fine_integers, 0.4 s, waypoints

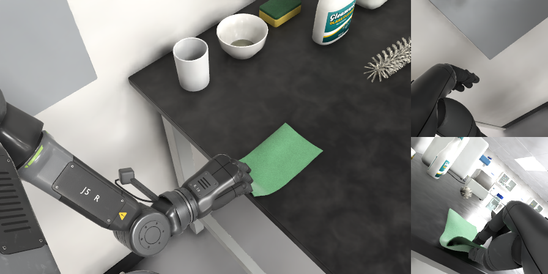R 201 -596 936, -2 -62 -79, -3 -79 62, 0, tips 14 38 125, 17 52 126, 7 44 67, -9 40 59, -21 39 54. L 364 -64 1105, 0 0 -100, -100 0 0, 96, tips 15 12 123, 21 -106 124, 4 -106 125, -13 -107 122, -28 -104 102. Camera -96 -331 1605, 49 -33 -80, -64 -77 -7
20139,-59559,93607,24754,-517,-158,0,1425,3778,12542,1701,5240,12595,654,4396,6718,-949,4036,5932,-2095,3940,5377,36435,-6390,110479,22238,-22189,-27,9600,1502,1197,12309,2111,-10565,12424,398,-10618,12530,-1255,-10691,12154,-2815,-10436,10223

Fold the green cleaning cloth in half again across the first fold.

20133,-60089,94482,25982,-504,-199,0,1656,5962,11655,2037,3055,11642,655,4498,6324,-1046,4217,5568,-2110,4085,5141,36468,-6385,110469,22227,-22179,-28,9600,1502,1197,12309,2111,-10563,12424,398,-10617,12531,-1256,-10692,12153,-2815,-10435,10223
